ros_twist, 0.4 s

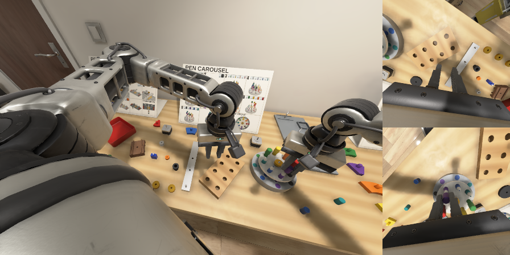R 445 -60 899, 0 0 -100, -5 100 0, 16. L 330 147 910, 0 0 -100, -68 73 0, 24. Base. Head 40 45. Camera 102 52 1269, 54 45 -71, 64 -77 0

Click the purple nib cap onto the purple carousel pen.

right_twist: {linear: {x: 0.000, y: 0.000, z: -0.042}, angular: {x: 0.00, y: 0.00, z: 0.00}}
right_gripper: {position: 0.000}
left_twist: {linear: {x: 0.000, y: 0.000, z: 0.000}, angular: {x: 0.00, y: 0.00, z: 0.00}}
left_gripper: {position: 0.024}
cmd_vel: {linear: {x: 0.000, y: 0.000}, angular: {z: 0.000}}
head: {pan: 0.00, tilt: 0.00}
